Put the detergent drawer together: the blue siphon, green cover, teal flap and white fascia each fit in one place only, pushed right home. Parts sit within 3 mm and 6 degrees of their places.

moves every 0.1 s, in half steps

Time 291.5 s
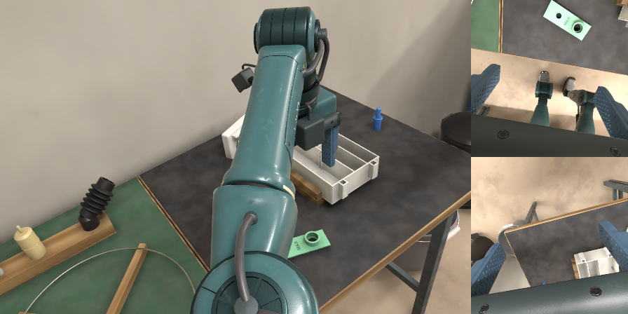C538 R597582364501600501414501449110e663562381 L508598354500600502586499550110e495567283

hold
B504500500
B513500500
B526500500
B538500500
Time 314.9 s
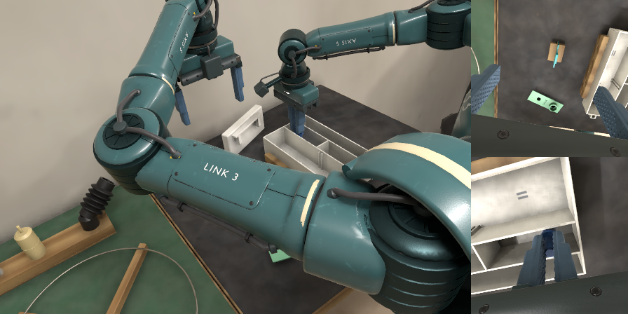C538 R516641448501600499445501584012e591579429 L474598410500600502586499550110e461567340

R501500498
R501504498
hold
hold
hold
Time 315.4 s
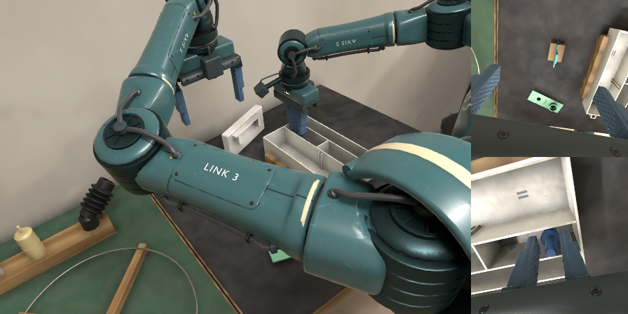C538 R516641447501600500445501584025e591579429 L474598410500600502586499550110e461567340

R502488501
R501474503
R500460500499500502500
R501452498498500503500
R510450499491500513500
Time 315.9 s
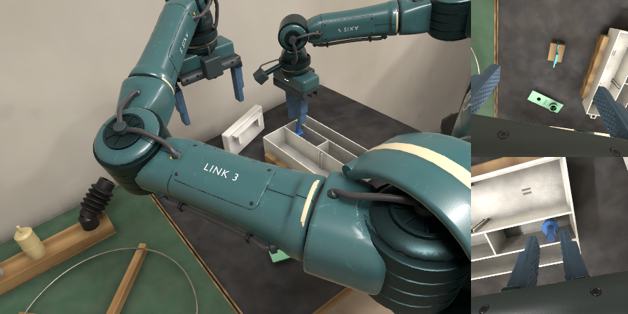C538 R517632447499600498445501583025e592575430 L474598410500600502586499550110e461567340

R523450501486500522500
R540452505483502527500
R552456505481502529500
R557466504481502529500
R558476499480502527500
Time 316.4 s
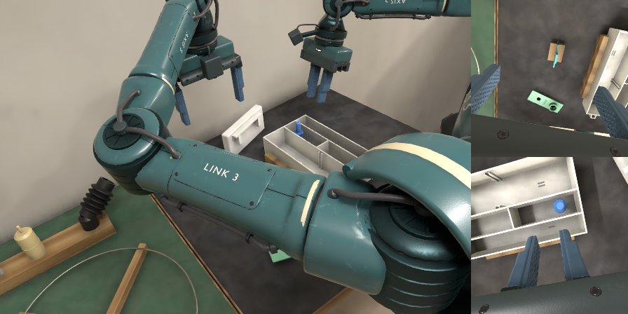C538 R530620448473595483446500584025e617575437 L474598410500600502586499550110e461567340

R552488498481500526500
R547496497483500527500
R544498495483500527500
R547496494481500529500
R545496493481500529500
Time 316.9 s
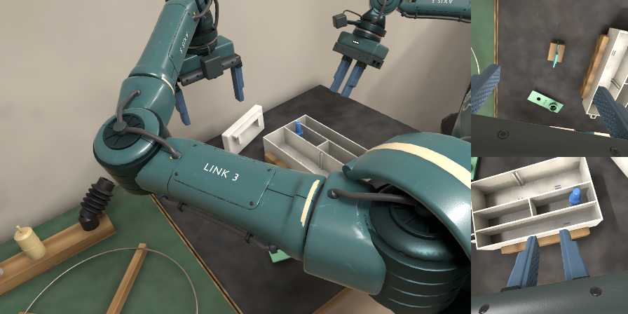C538 R543618447449580468447500585025e640582436 L474598410500600502586499550110e461567340

R545496493481500529500
R546496492483500527500
R547496490483500527500
R547494490483500527500
R548492488480500527500
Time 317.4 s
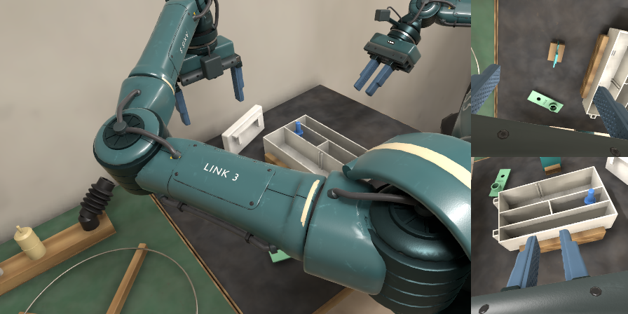C538 R557617445431558457447500585025e659589429 L474598410500600502586499550110e461567340

R548492486481500529500
R546494484483500527500
R541494488485500523500
R534494491487500520500
R526494493490500515500
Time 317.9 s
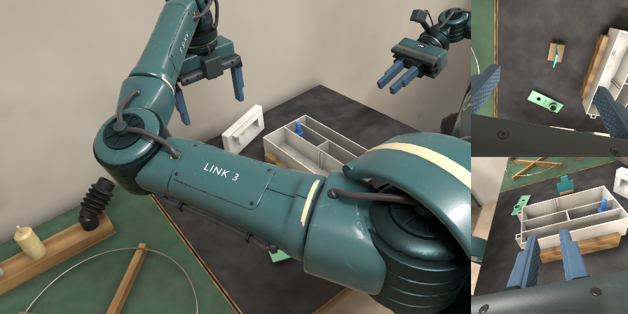C538 R568615442420535451447500585025e671592421 L474598410500600502586499550110e461567340

R518496495493500510500
R509498497497500505500
hold
hold
L507500493500494500460
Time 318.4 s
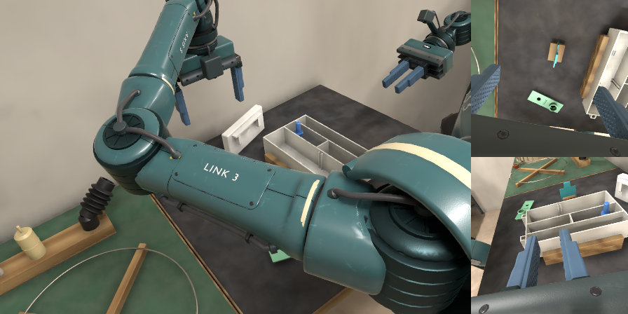C538 R570614442419531450448500585025e673592420 L474598410500600502586499551109e461567340

L515502484500488500460e493492486
L525504476500482500460e491484480
Re499498502 L535508472500478500460e489482476
L541514467500474500466e490486475
L542516465500470500500
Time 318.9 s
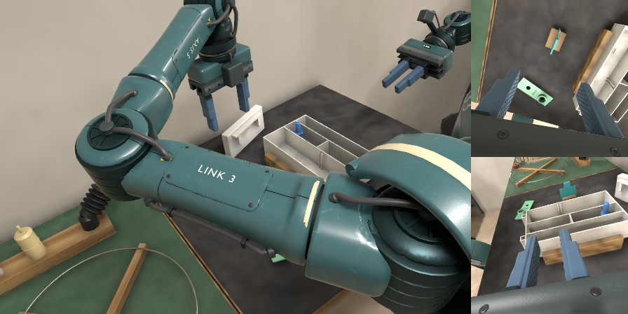C538 R570615442419531450447500585025e673592420 L483601402499600502574499567064e459563334

L541522462498468499500
L543522463499468497500
L537526465501470498500
L535528465500470500500
L535530465498468499500
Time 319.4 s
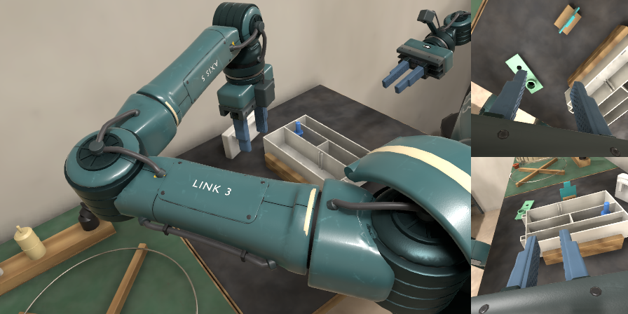C538 R570614442419531450447500585025e673592420 L494607392499600502551499586052e456566329

L535532468498468499500
L534534470500470500500
L531536470500470500500
L530540472500468500500
L532542473500468500500
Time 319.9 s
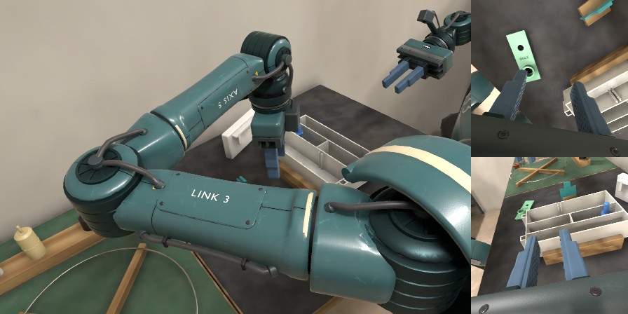C538 R570614442419531450447500585025e673592420 L503618384498600502523499597052e455570327

L532544473498470499500e496510495
L530544472501470498500
L527544472500470500500
L526548474500470500500
L526554479500472500500
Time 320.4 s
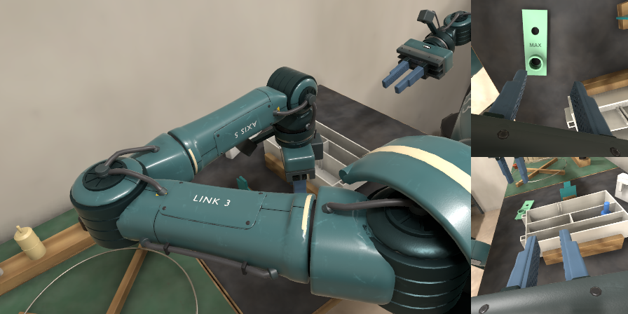C538 R570614442419531450447500585025e673592420 L511630376498600501495499600052e455574327

L525558480500476500500e504542505
L521558483501480498500
L517552485501482498500
R500502500 L511538490500486500500
L509526494500492500500
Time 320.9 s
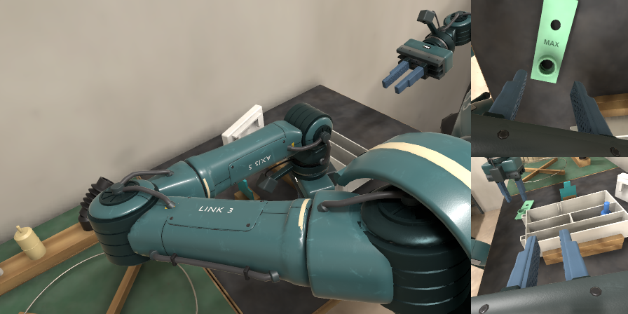C538 R570615442419531450447500585025e673592420 L515644373498600501478499598052e456583327

L504514498
L501504498
hold
hold
L498504499500500500492
L498510499
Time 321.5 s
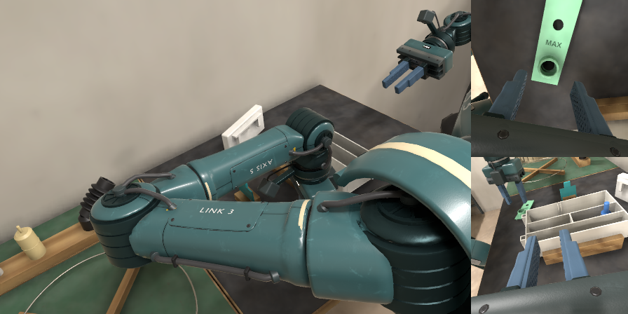C538 R570615442419531450447500585025e673592420 L516645372498600501477498597048e456585327

L499516497
L499520497
L499522497
L498524499
L498526499
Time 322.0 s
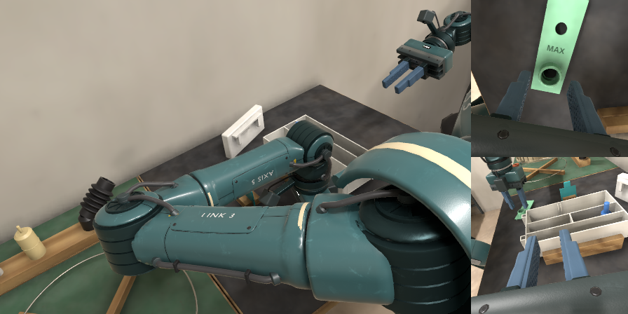C538 R570615442419531450447500585025e673592420 L515651371498600501477499597044e456587327

L498528499
L501524498
L500518500
L500512500
L500508500
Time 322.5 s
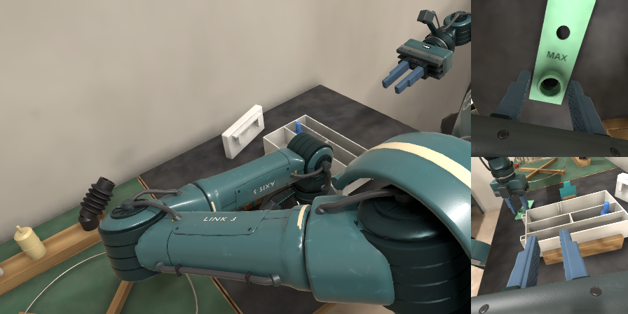C538 R570615442419531450447500585025e673592420 L515657371498600501477499597044e457590326

L500504500
L500502500
hold
hold
L500500500500500500460
L502500501500500500460
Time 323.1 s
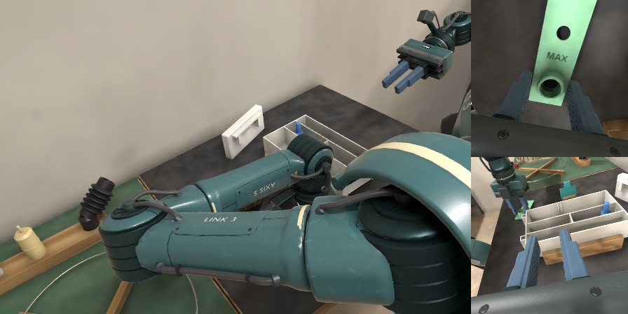C538 R570615442419531450447500585025e673592420 L515657371498600501477499597037e457591326

L502500501500500500460
hold
hold
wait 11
L500488500
L500474500
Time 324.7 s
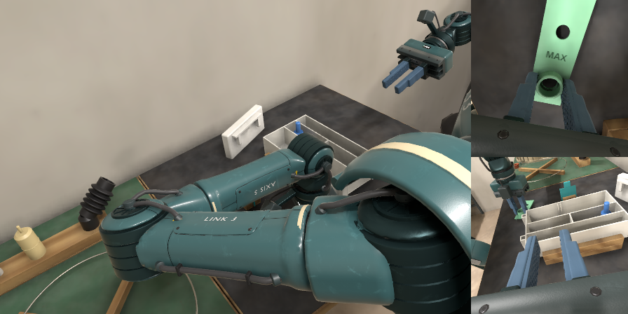C538 R570615442419531450447500585025e673592420 L515656371498600501477499597029e457590326

L500462500
L501452503497500501500
L500444507497508501500
L501442510500516500500
L500442519500522500500
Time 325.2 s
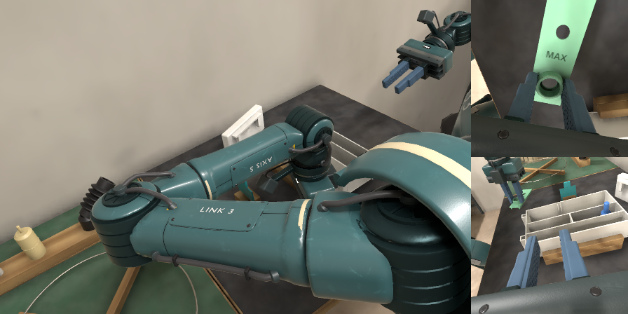C538 R570615442419531450447500585025e673592420 L515643373498600501483499599029e456584328

L501444532500528500500
L502452542500532500500e511466534
L504462545500532500500
L508474546500530500500
L510486547500530500500
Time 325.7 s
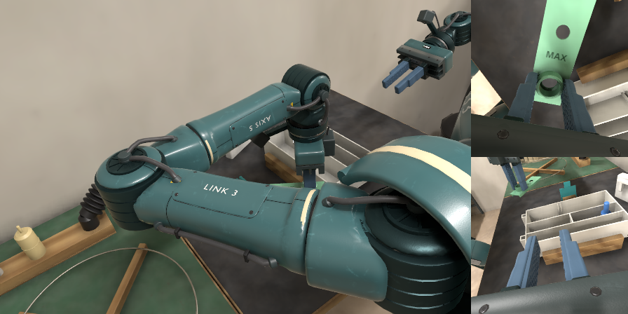C538 R570615442419531450447500585025e673592420 L516631384499600501511499599029e459577336

L514492552500532500500
L516492556500530500500
L517494561500530500500
L516496563502530501500
L518496564502530501500
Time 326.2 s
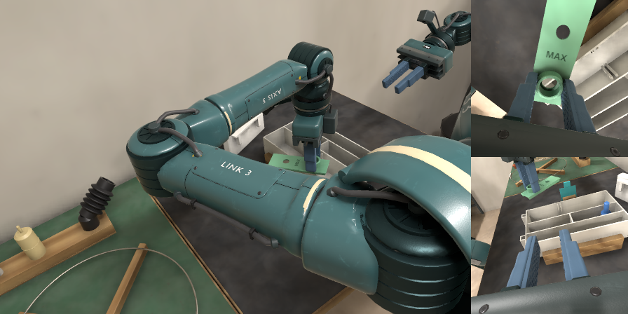C538 R570615442419531450447500585025e673592420 L520629398499600500537500593029e466576349

L518496564501530498500
L517498566501532498500
L516498567502532501500
L514498566502530501500
L512500565500530500500
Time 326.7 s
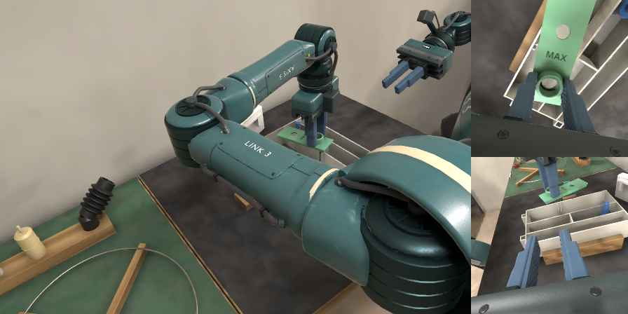C538 R570615442419531450447500585025e673592420 L525628416499600501563500578029e478575361

L507504562500530500500
L504506560503528499500
L502510552503524499500
L501512543502520501500
L498510532502514501500
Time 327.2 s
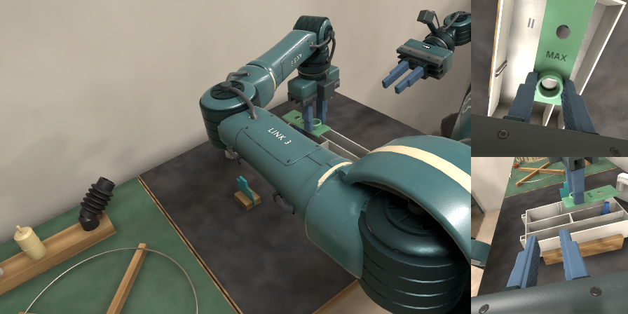C538 R570615442419531450447500585025e673592420 L526630433500600501581499558029e489576368

L500506522500510500500
L500504512
hold
hold
hold
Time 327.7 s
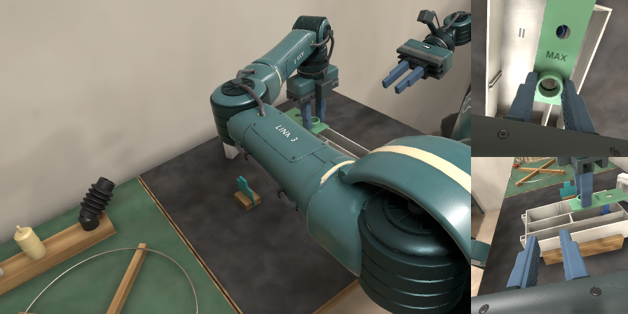C538 R570615442419531450447500585025e673592420 L526631436500600501584500554029e491576370

L499504497
L499508497
L498510496
L498510496503500499500
L499510497
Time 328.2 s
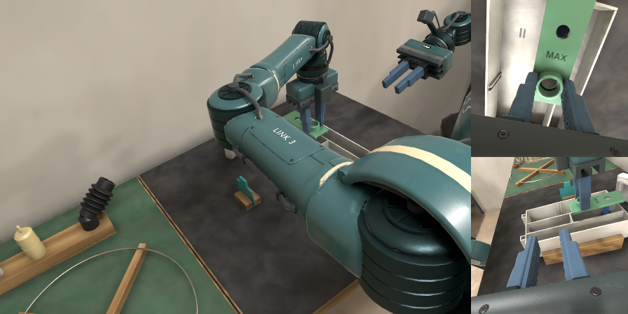C538 R570615442419531450447500585025e673592420 L526634435500600502584499554029e490577369

L501510498
hold
L500502500
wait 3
L499502502
L499504502
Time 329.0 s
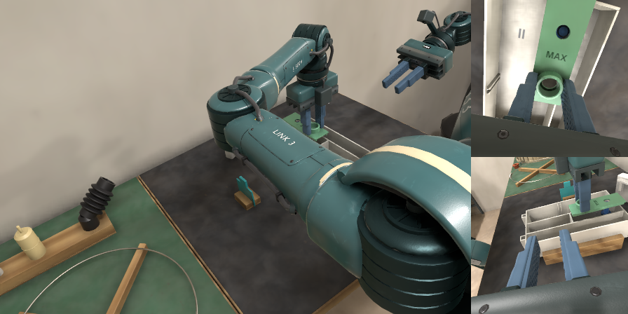C538 R570615442419531450447500585025e673592420 L526635435500600502584499554029e490578369

L500506500
L500506500
L500506500
L500506500
L500506500
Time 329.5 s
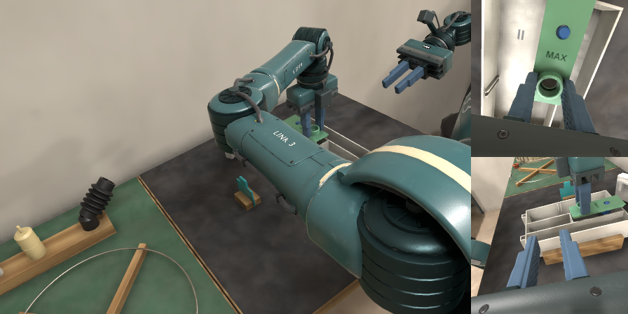C538 R570615442419531450447500585025e673592420 L526637435500600502584499554029e490579369

L500506500
L500506500
L500506500
L500506500
L499504502
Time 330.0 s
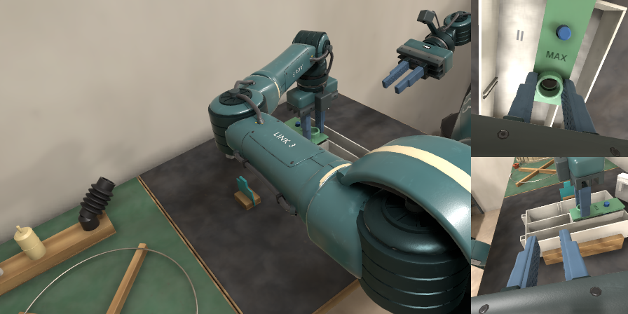C538 R570615442419531450447500585025e673592420 L526638435500600502584499554029e490580369

L499504502
L498506499
L498506499
L498506499
L497504501
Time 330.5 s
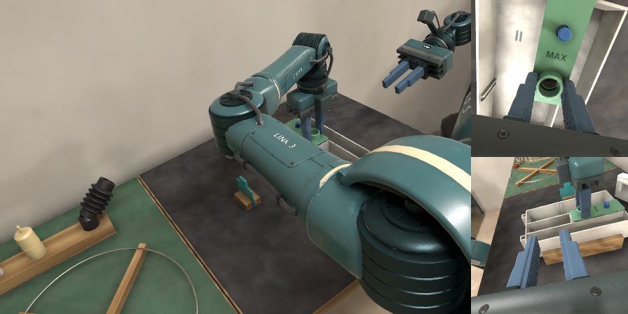C538 R570615442419531450447500585025e673592420 L526639435500600503584498554029e490580369

L497504501
L498504499
L498506499
L498506499
hold
L497508501
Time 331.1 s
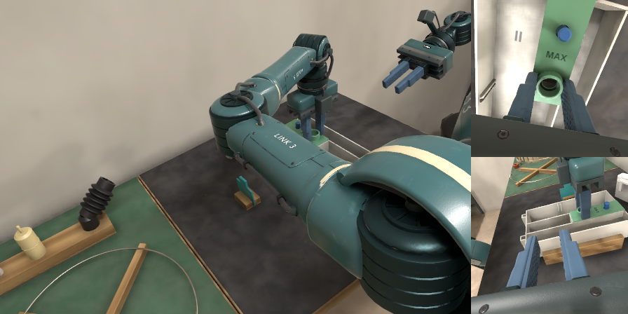C538 R570615442419531450447500585025e673592420 L526640435500600503584498554029e490581369

L497508501
L497510501
hold
L499500502
L497500501
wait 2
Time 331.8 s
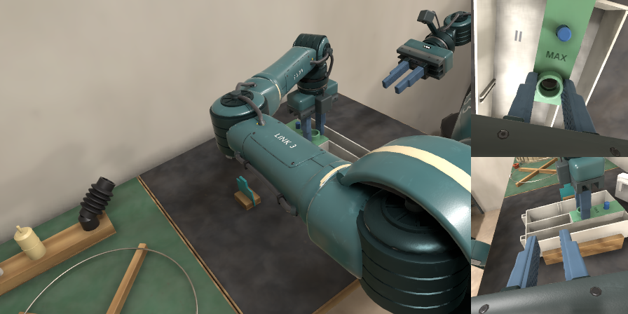C538 R570615442419531450447500585025e673592420 L526640435500600502584499554029e490581369

hold
hold
hold
L497498501
L497496501
L497494501
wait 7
L500496500
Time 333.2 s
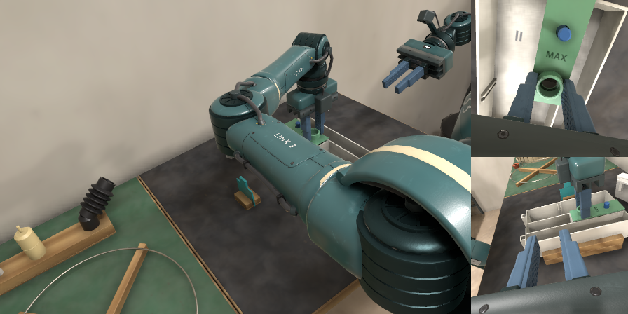C538 R570615442419531450447500585025e673592420 L526639435501600502584498554029e490580369

L500492500
L500490500
L500490500
hold
L501494498
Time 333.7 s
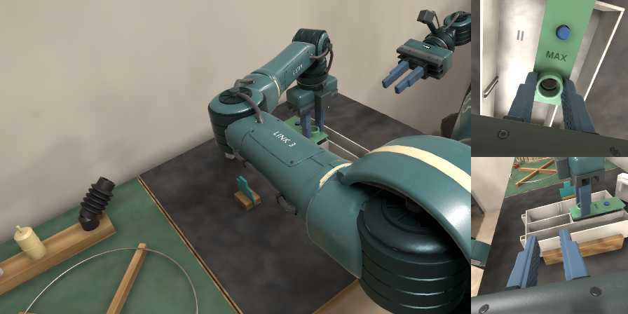C538 R570615442419531450447500585025e673592420 L526637435500600502584499554029e490579369

hold
hold
hold
L499502502
L499506502
L500508500
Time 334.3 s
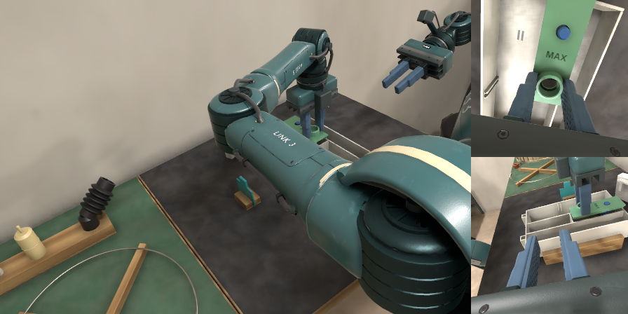C538 R570615442419531450447500585025e673592420 L526637435500600502584499554029e490579369

L500508500
L500508500
L500506500
L500506500
L500508500
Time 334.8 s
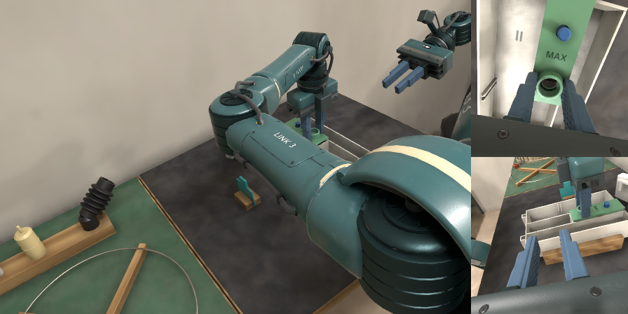C538 R570615442419531450447500585025e673592420 L526639435500600503584498554029e490580369

L500508500
L500506500
L500504500
L500506500
L500508500
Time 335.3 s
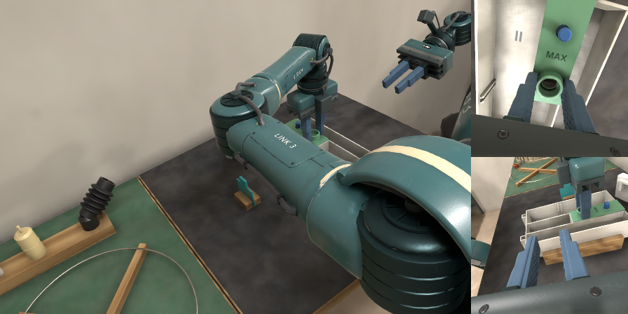C538 R570615442419531450447500585025e673592420 L526640435500600502584499554029e490581369

hold
L500510500
hold
L500512500
L500500500
hold
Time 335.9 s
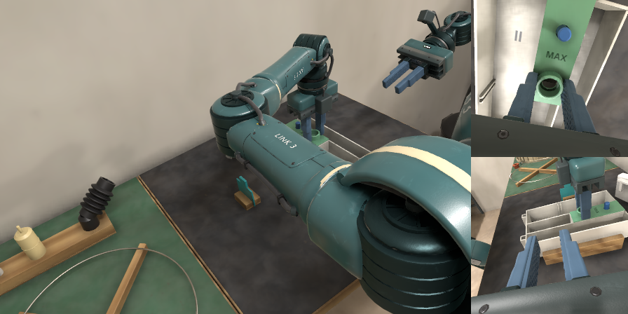C538 R570615442419531450447500585025e673592420 L526640435500600502584499554029e491581369

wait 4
L498504499
L498508499
L498514499
L498518499
L498522499
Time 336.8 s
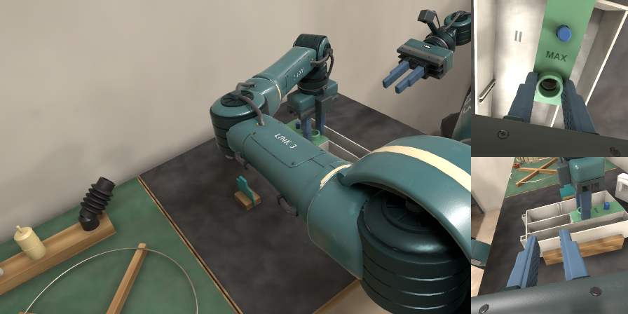C538 R570614441419531450447500585025e673592420 L526640435500600503584498554029e490581369

hold
L498522499
L498522499
hold
L498524499
hold
hold
L498522499
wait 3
L499510502
L498516499
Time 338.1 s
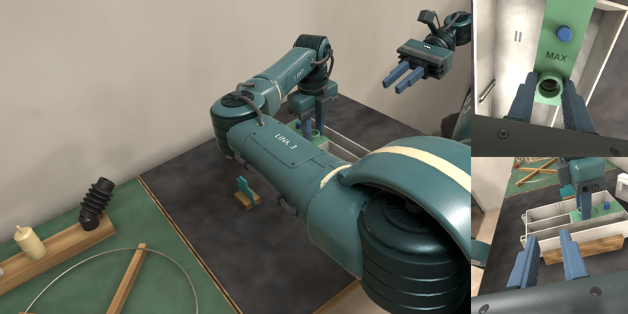C538 R570615442419531450447500585025e673592420 L526640435500600503584498554029e491581369

hold
L498512499
L500510500
L500508500
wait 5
L498506499
L498502499
hold
L498498499
hold
L498496499
hold
hold
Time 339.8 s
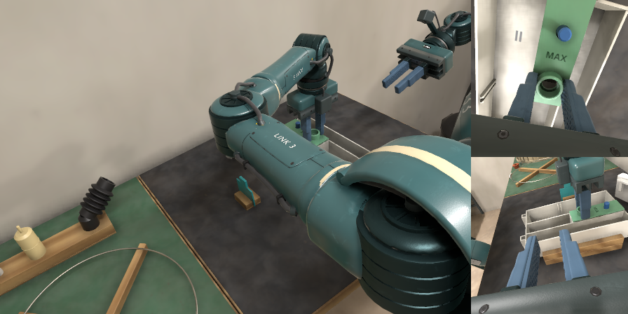C538 R570614442419531450447500585025e673592420 L526640435500600503584498554029e490581369

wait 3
L500496500
L500492500
L500488500
L500488500
L502490501
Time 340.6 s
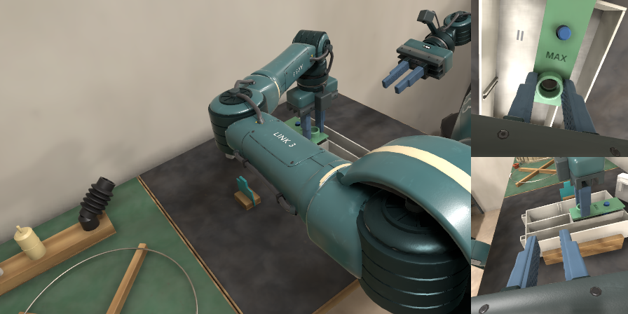C538 R570615442419531450447500585025e673592420 L526638435500600502584499554029e490580369

L502492501
hold
hold
hold
L500502500
L500504500
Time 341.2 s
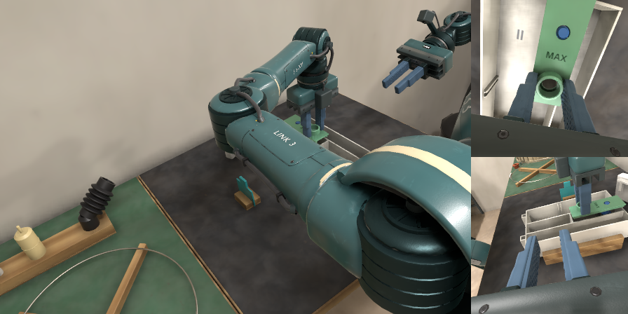C538 R570615442419531450447500585025e673592420 L526637435500600502584499554029e490579369

L500506500
L500508500
L500508500
L500508500
L500506500
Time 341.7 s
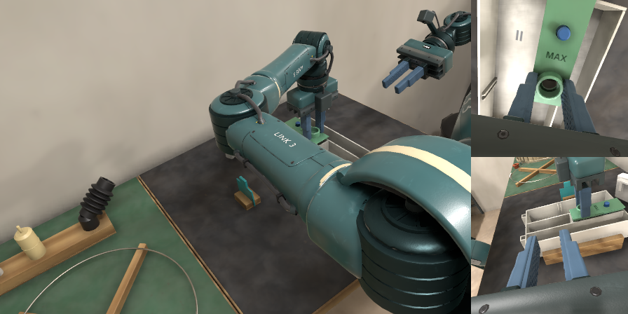C538 R570615442419531450447500585025e673592420 L526639435500600502584499554029e490580369

L500506500
L500506500
hold
L500504500
L500504500
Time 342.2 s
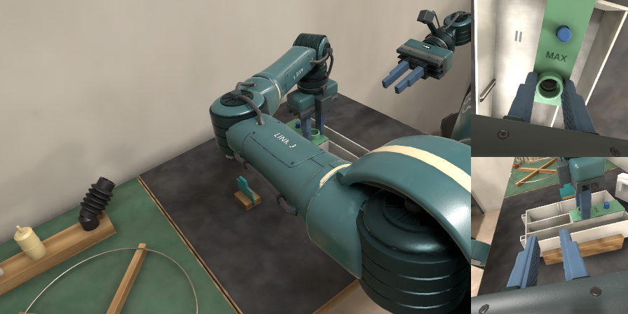C538 R570615442419531450447500585025e673592420 L526640436500600502584499554029e490581369

L500504500
hold
L501506498
L501508498
L500508500
L500510500
hold
L500512500
hold
L501514498
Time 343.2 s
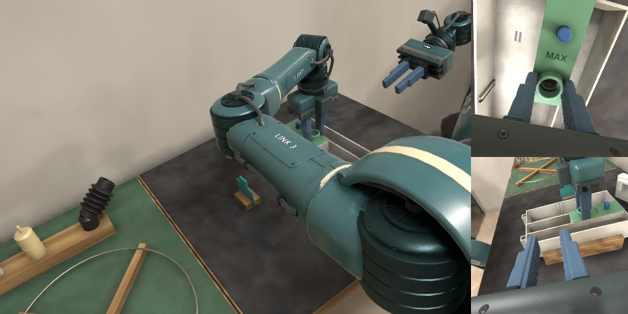C538 R570614442419531450447500585025e673592420 L526640435500600503584498554029e491581369

L500516500
L499502502500500500500
L500502500
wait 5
L501500498
hold
hold
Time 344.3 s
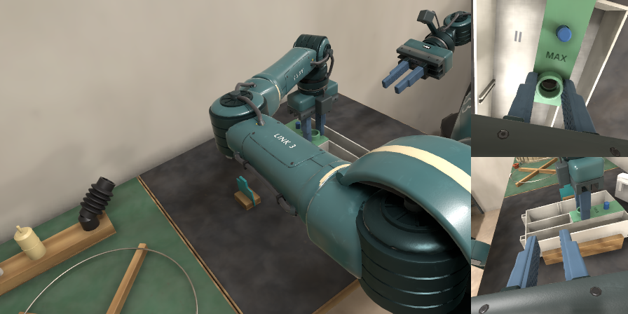C538 R570615442419531450447500585025e673592420 L526640435500600503584499554029e490581369

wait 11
L500498500
hold
hold
hold
hold
hold
hold
L500500500500500500514
L500500500500502500513
hold
hold
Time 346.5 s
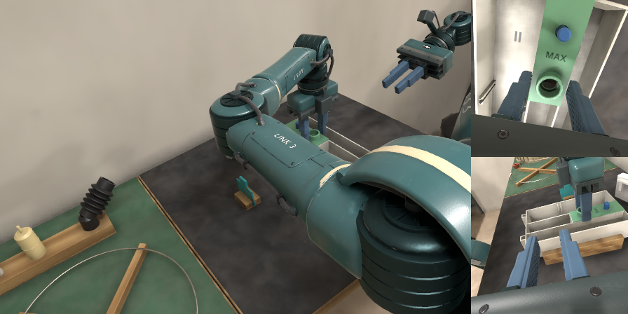C538 R570615442419531450447500585025e673592420 L526640435500600503584498554042e490581369

hold
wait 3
L502488501
L502474501
L500466500
L495464497
